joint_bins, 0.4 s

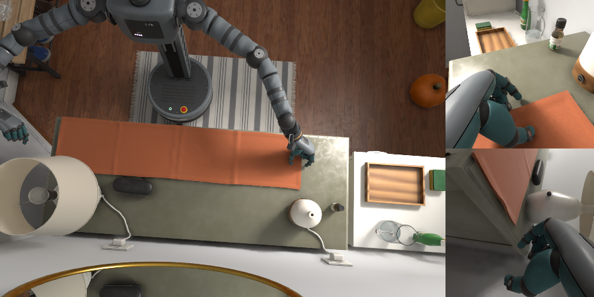R joints 75 68 -58 48 119 -70 -118, 545 -473 77, 65 -16 -74, 25 97 0, 31, tips 15 15 125, 15 78 125, 6 44 74, -10 40 66, -22 39 59. L joints 79 64 -81 40 62 -43 87, 555 631 17, 58 -7 -81, -8 -100 3, 31, tips 15 -16 125, 15 -78 125, 7 -44 75, -10 -40 66, -21 -39 60. Torso joints 751. Camera 697 312 1259, -14 1 -99, -7 100 2

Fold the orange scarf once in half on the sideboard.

128 127 128 127 128 128 128 84 128 128 128 128 128 128 128 128 128 128 128 128 128 128 128 126 127 128 127 128 130 129 84 128 129 128 128 128 128 128 128 128 128 128 128 128 128 128 128
